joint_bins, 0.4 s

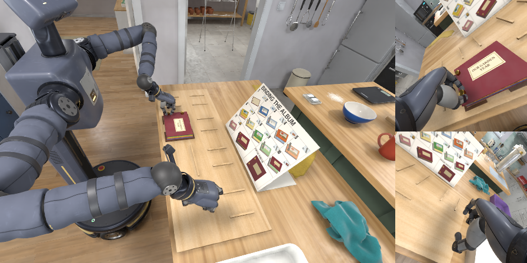R joints 27 99 -30 105 89 -49 13, 478 -499 159, 0 0 -100, 100 1 0, 32, tips 16 15 108, 15 80 109, 6 44 75, -10 40 66, -21 39 60. L joints 100 27 -118 129 46 -81 116, 437 71 53, 0 1 -100, -100 -7 0, 3, tips 15 -33 124, 16 -60 126, 6 -44 68, -10 -42 60, -21 -40 55. Torso joints 631. Base. Camera 369 -740 725, 21 68 -71, 97 -22 7

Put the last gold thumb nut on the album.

128 128 128 128 128 128 128 87 128 128 128 128 128 128 128 128 128 128 128 128 128 128 128 133 141 120 133 114 159 93 0 128 127 127 129 130 128 128 128 128 128 128 128 128 128 128 128 128 128 128
